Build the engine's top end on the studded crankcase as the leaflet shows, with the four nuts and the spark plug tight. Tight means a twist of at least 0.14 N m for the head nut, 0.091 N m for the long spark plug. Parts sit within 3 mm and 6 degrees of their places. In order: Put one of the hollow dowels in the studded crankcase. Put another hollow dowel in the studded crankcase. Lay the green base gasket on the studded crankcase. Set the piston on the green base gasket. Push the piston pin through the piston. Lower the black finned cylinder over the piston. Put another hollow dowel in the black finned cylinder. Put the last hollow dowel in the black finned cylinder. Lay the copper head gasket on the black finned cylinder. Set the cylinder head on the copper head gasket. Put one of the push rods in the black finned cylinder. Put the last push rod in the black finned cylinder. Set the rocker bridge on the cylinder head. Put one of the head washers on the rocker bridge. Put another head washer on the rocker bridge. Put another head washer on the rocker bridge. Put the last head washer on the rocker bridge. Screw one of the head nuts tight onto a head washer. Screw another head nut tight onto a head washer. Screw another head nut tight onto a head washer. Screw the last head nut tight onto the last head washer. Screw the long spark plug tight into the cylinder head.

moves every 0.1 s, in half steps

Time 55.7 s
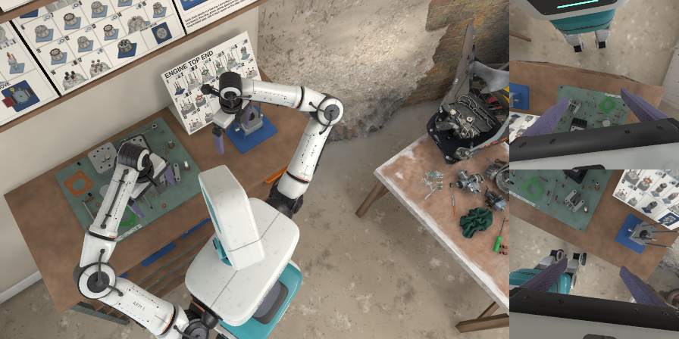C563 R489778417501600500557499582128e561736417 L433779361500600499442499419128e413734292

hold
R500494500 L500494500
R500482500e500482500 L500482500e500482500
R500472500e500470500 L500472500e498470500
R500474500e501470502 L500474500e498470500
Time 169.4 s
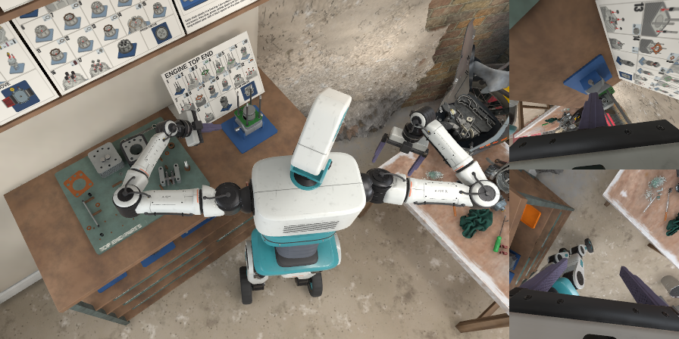C563 R640826416492598480592500461128e684773364 L473833462562563546475461589000e411782360

L465504483515522524500
L465504483515524524540
L467504483513526524540
L469502482513526524540
L467500483515524524540
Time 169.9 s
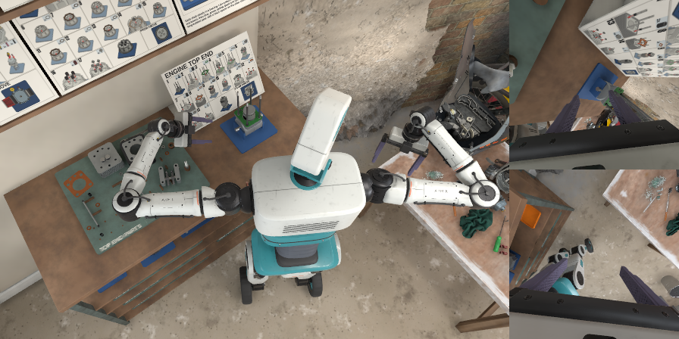C563 R640826416492598480592500461128e684773364 L464834457557571541506447584081e411782357

L467500483515524524540
L467502483513526524537
L467502485513526524500
L466502487511528523500
L468502488509528521500
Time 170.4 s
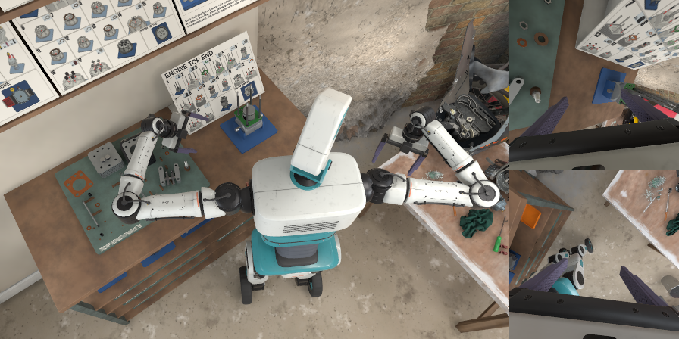C563 R640826416492598480592500461128e684773364 L454834453550578537538442572128e411782354

L468502490509528521500
L466502489509530521500
L466502489509530521500
L466502489511528521500
L464502489509528521500
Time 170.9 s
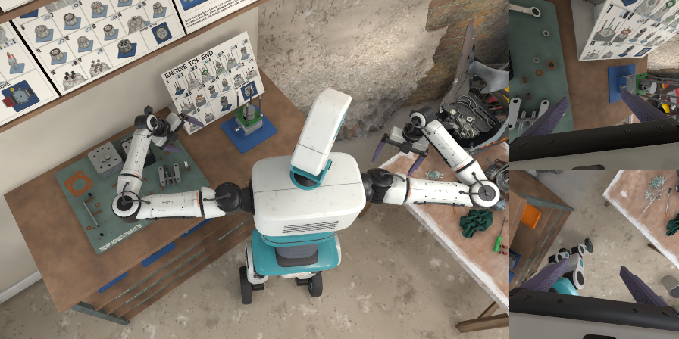C563 R640826416492598480592500461128e684773364 L444835450544584532567446551128e411782355

L464502487507530520500
L465502491507532520500
L465500491505532520500
L465500491506532518500
L463500493506532518500
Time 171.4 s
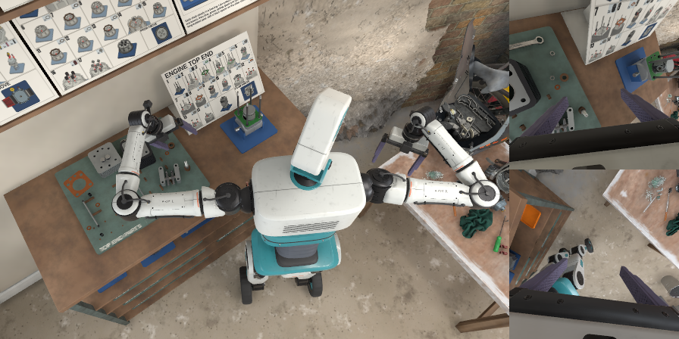C563 R640826416492598480592500461128e684773364 L434835448537590525587458524128e411781356

L463502493506532518500
L462502495506532518500
L460500496504532517500
L459500498504532517500
L459502498502534517500
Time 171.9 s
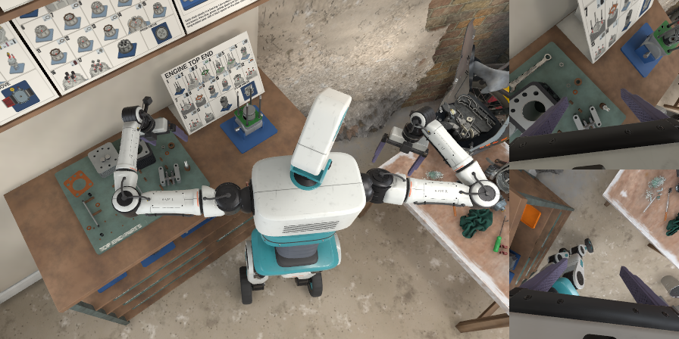C563 R640826416492598480592500461128e684773364 L423835447528594519596472494128e411781359

L459502498502534517500
L462500497500534515500
L460500496500534515500
L459500498500534515500
L457502497500534516500
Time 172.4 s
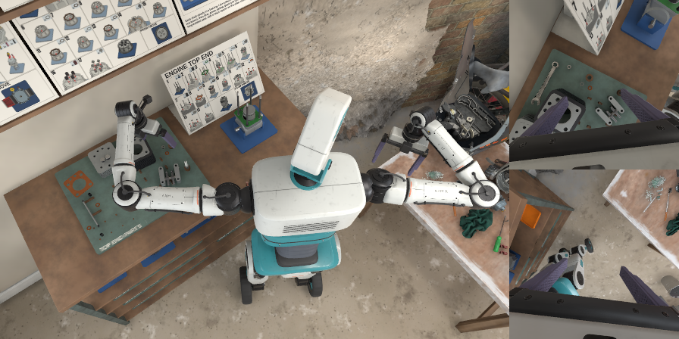C563 R640826416492598480592500461128e684773364 L412835446520597512592486462128e411780363

L457500497500534515500
L457498497500534515500
Re498500500 L455498497499534514500e502488517
L455498497495536511500
L455496499495536511500
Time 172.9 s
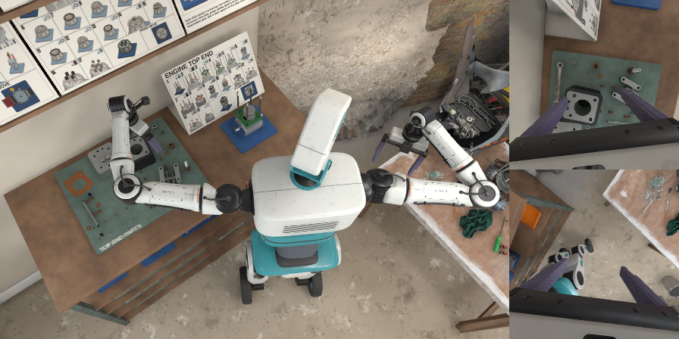C563 R640826416492598480592500461128e684773364 L400835445511599505575495434128e411778368

L455500497495536511500
L455502497497534512500
L457502497497534512500
L466504498497528512500
L478508499498522510500
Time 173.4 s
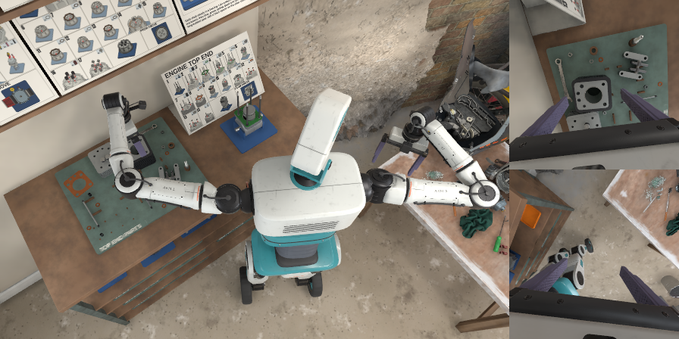C563 R640826416492598480592500461128e684773364 L390835445502600500552499415128e411777373

L484518498499514506500
L486530499
L490538499
L496536499
L500520500500500500500
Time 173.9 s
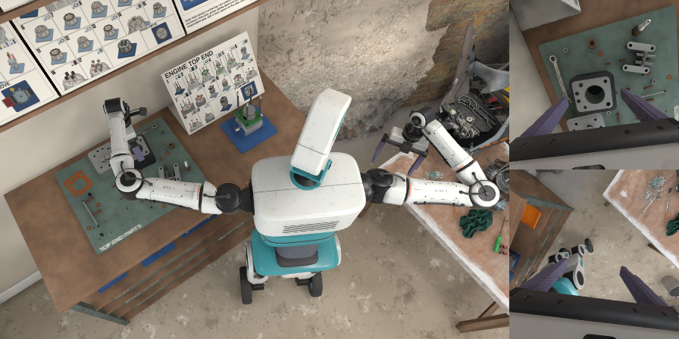C563 R640826416492598480592500461128e684773364 L387843445501600499549499413128e411778373

L502506500
hold
hold
L498518500500498500500
L496538501
